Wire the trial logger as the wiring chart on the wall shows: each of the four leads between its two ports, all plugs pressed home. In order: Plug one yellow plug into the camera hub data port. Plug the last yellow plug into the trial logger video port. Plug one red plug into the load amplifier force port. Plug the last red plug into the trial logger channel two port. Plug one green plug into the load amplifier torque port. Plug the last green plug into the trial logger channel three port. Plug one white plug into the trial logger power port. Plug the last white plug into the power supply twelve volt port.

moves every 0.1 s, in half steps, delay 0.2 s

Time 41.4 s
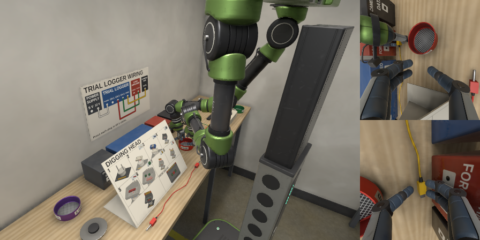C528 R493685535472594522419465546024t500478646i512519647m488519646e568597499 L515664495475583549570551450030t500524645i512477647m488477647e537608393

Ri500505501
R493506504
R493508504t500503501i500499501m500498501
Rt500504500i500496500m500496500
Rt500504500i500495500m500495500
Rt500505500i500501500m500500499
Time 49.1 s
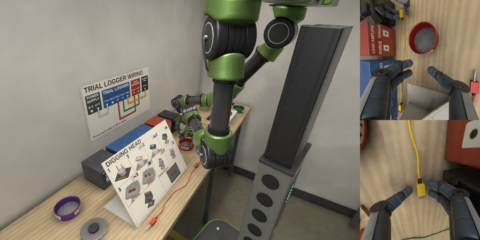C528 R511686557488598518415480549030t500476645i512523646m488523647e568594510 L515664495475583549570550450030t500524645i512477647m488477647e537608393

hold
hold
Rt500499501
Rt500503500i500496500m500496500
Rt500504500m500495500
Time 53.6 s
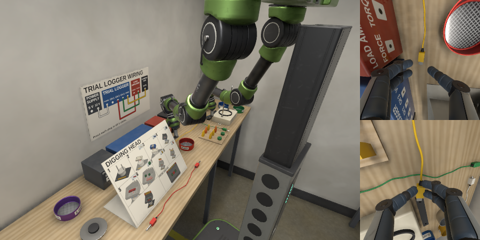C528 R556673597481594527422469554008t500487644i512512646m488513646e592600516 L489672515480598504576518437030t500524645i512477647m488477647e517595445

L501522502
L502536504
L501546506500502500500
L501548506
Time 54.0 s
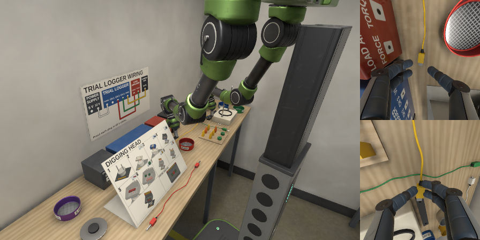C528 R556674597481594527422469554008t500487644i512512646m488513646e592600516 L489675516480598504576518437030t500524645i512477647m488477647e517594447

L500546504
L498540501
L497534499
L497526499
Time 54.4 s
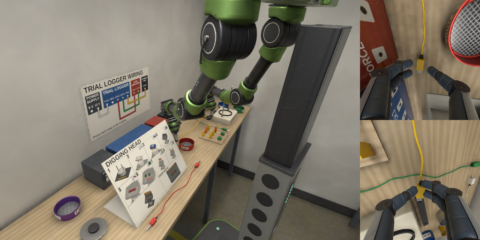C528 R556674597481594527422469554008t500487644i512512646m488513646e592600516 L489682517480598504575517436030t500524645i512477647m488477647e516590451

L498518496
L498510496
hold
hold
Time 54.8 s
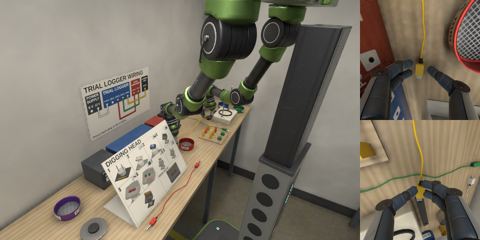C528 R556673597481594527422469554008t500487644i512512646m488513646e592600516 L489686517481598504575517436030t500524645i512477647m488477647e514588454

Lt500497501i500505500m500505500
Lt500496501
L498504496501500502500i500506500m500506500
Lt500495500i500506500m500506500
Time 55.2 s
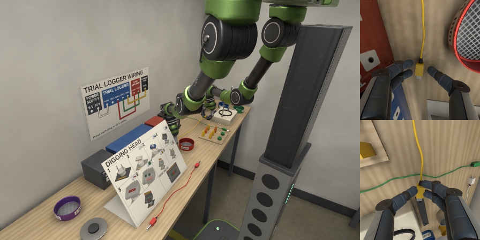C528 R556673597481594527422469554008t500487644i512512646m488513646e592600516 L489686517481598504575517436025t500522646i512480647m488480647e514588455

Lt500495500i500506500m500506500
Lt500495500i500506500m500506500
Lt500495500i500506500m500506500
Lt500495498i500505498m500505498
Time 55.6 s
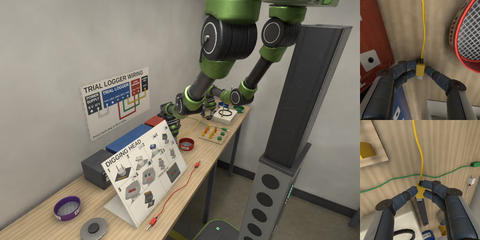C528 R556674597481594527422469554008t500487644i512512646m488513646e592600516 L489686517480598504575517436014t500517646i512486647m488486647e514588455

Lt500484493i500513494m500513494
Lt500473485i500521489m500521489
Lt500471483i500523488m500523488
Li500524488m500524488
Lt500473485
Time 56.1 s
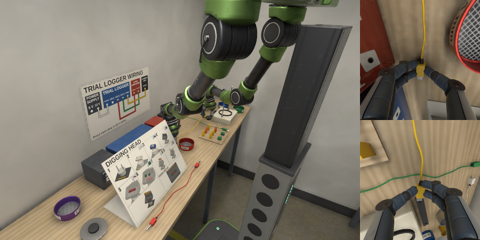C528 R556674597481594527422469554008t500487644i512512646m488513646e592600516 L489686517480598504575518436010t500515644i512488646m488488646e514588455

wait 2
L504490498
L506478499
L509464500
R499496498502498499500 L510450502503502501500
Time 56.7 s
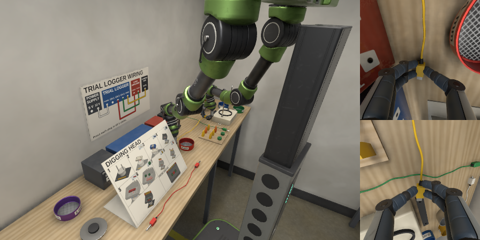C528 R556674597481594527422469554008t500487644i512512646m488513646e592600516 L489686517480598504575518436010t500514644i512488646m488488646e515589454

R497494499506492499500 L512442501507504501500
R493492499512486496500 L512438501513508503500
R487490500520474495500 L511440499520516504500
R480486501527464491500 L508442498528524506500
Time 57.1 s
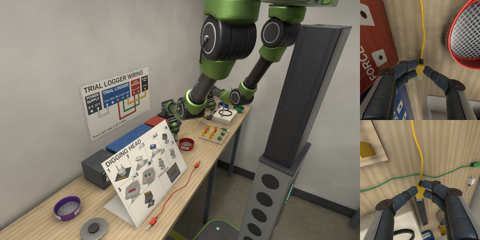C528 R556673597481594528421469553008t500487644i512512646m488513646e592600515 L490679518480598506574519436010t500514644i512488646m488488646e517593448

R474482502535452489500 L505448497533532508500
R469478500538444486500 L502454495534540510500
R463476498538436483500 L498460492531548509500
R459476494538432481500t500520490i500485493m500482492 L496466491528554511500
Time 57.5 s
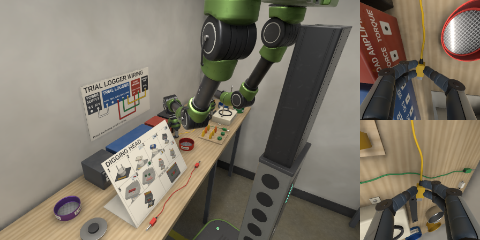C528 R553672598479591537412466532008t500487644i512512646m488513646e593603508 L492671519479595522565531431010t500514644i512488646m488488646e522600437

R456478488531430478500t500518492i500486494m500483493 L492472488521558510500
R452478484528430475500t500521489i500483492m500481491 L489478487514562511500
R450482476520428472500t500518492i500486494m500483493 L486484485504564509500
R447484470514428471500 L485490483497564508500
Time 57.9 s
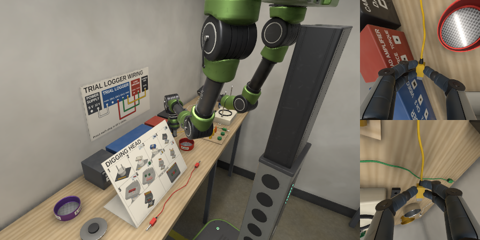C528 R546668598473585544404473494008t500487644i512512646m488513646e595605501 L491665518483590540542544421010t500514644i512488646m488488646e524603428

R445488462506428468500 L484496481488564508500
R443492457499430467500 L481500480484564508500
R442500446491430464500 L478506478479562508500
R438506439485432465500 L477510476479562506500
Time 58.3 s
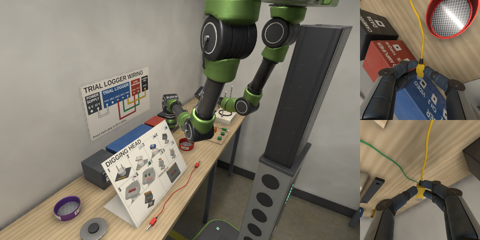C528 R538666593470587540411489457008t500487644i512512646m488513647e595605498 L489664516493590543512544411010t500514644i512488646m488488646e523603428

R433514428479434468500 L476518474477558507500
R428520418472438471500 L476524474476556510500
R424526410469444478500 L479532475478550513500
R425530408465452484500 L480536479480544514500
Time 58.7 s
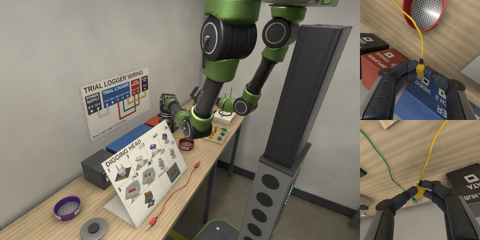C528 R529668584476594523430500428008t500487644i512512646m488513647e591605499 L485666513503594534481534408010t500514644i512488646m488488646e522602431

R433530415468462489500t500521489i500483492m500481491 L483536484485536514500
R444528423470470493500t500524487i500481491m500478489 L487534487488530513500
R455522437476478496500t500526485i500479490m500476488 L490528489492522511500
R467518452481484498500 L494522492494516510500
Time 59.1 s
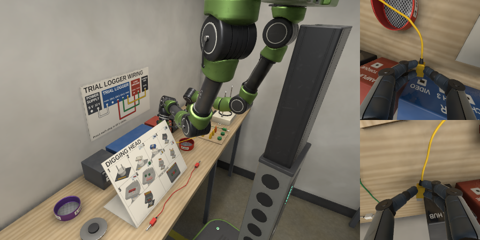C528 R518672570482598501450492414008t500488643i512512646m488513647e585603501 L482672510503597523458522412010t500514644i512488646m488488646e521601433

R479510470488490499500t500523488i500481491m500478490 L497514495496510506500
R489506483t500518491i500485493m500482492
Rt500517492i500486494m500483493
hold
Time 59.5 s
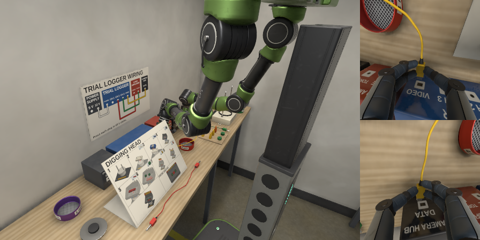C528 R513675563484598490457484411007t500488643i512512646m488513647e582602502 L481675509500598520449517415010t500514644i512488646m488488646e522601433

Rm500483492
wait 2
R500496500503498501500 L497498499
R498496501504494500500 L494498501
R495496503509488500500 L488498504498500501500t500474486i500525487m500524487
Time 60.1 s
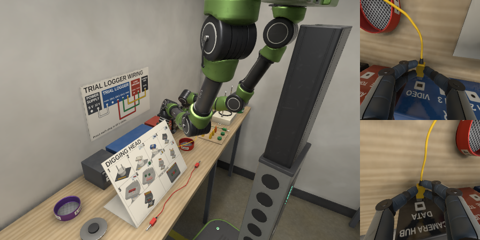C528 R512676562484598489458484411008t500488643i512512646m488513647e582602502 L481676508500598520449517416010t500514644i512488646m488488646e522601433

R493496504511486499500 L487498504
R489498505511486499500 L483496506497500504500
R489498505511488499500 L483496506
R487498506 L484496508
